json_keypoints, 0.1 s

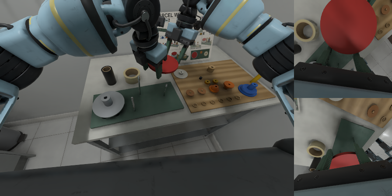R 605 -151 182, -15 21 -97, -76 -65 -3, 61. L 517 -51 187, 19 -18 -96, -76 -65 -2, 61. Base. Head -5 54. Camera 206 -6 441, 58 -5 -81, -8 -100 0
{"right": {"points": [622.8, -176.7, 298.2, 635.6, -124.9, 183.3, 574.4, -177.9, 181.1]}, "left": {"points": [494.6, -29.1, 302.6, 486.9, -77.5, 185.9, 547.9, -24.9, 187.8]}, "base": [0.0, 0.0, 0.000], "head": [-0.080, 0.949]}

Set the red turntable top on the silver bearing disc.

{"right": {"points": [620.6, -173.0, 298.2, 632.1, -120.1, 183.8, 571.5, -173.1, 181.5]}, "left": {"points": [495.9, -30.9, 302.7, 489.4, -80.1, 186.4, 549.9, -27.8, 188.3]}, "base": [-1.7, 4.8, 0.000]}
